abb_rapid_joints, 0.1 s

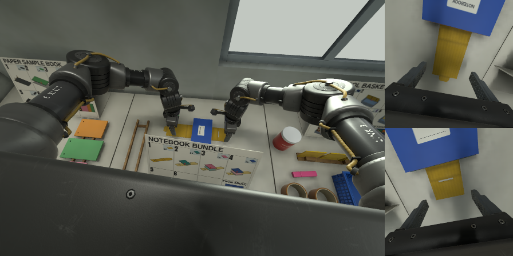R joints 69 10 -108 71 -63 -13 60, 508 -110 51, 0 0 -100, 100 3 0, 96. L joints 70 18 -107 81 -64 -15 65, 497 155 69, 0 0 -100, -100 -3 0, 96. Torso joints 865. Base. Head 9 62. Camera 114 10 781, 46 7 -88, 15 -99 0
T_ROB_R: MoveAbsJ [68.8,9.9,-107.8,71.0,-63.1,-12.9,59.5], vmax, fine, tool0;
T_ROB_R: g_MoveTo 96.0;
T_ROB_L: MoveAbsJ [70.5,17.9,-107.2,81.4,-64.2,-15.1,64.7], vmax, fine, tool0;
T_ROB_L: g_MoveTo 96.1;
Set_torso [864.5];
Set_base [0.0,0.0,0.0];
Set_head [8.5,62.0];

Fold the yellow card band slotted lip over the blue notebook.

T_ROB_R: MoveAbsJ [66.5,9.0,-109.0,66.9,-60.4,-12.7,56.1], vmax, fine, tool0;
Set_base [-0.1,0.0,0.0];
